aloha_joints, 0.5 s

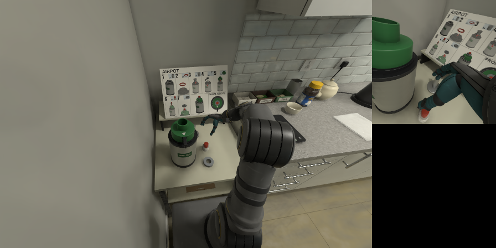R joints 10 16 -16 107 59 64 -68, 472 -24 976, -17 46 -87, 93 37 1, 67, tips 12 0 105, 18 79 106, 4 79 106. Torso joints 505. Base. Camera 20 148 1480, 70 -9 -71, -13 -99 0
[0.173, 0.282, -0.286, 1.861, 1.027, 1.109, -1.185, 0.83, 0.012, 0.000, 0.105, 0.018, 0.079, 0.106, 0.004, 0.079, 0.106, 0.505, 0.000, 0.000, 0.000]

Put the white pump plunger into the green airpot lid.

[0.191, 0.438, -0.303, 2.063, 1.420, 0.890, -1.449, 0.83, 0.012, -0.001, 0.105, 0.018, 0.079, 0.106, 0.004, 0.079, 0.106, 0.505, 0.000, 0.000, 0.000]
